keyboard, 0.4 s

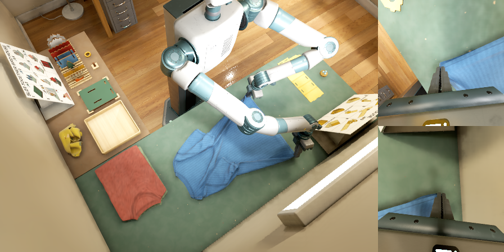R 622 1404 359, 9 92 -38, 21 -39 -89, 2. L 379 1404 739, -4 99 16, 22 17 -96, 3. Base. Camera 1452, 1 94 35, 100 -1 0

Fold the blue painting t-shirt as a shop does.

R> d5 f8 w3 L> d4 f9 w3 x1
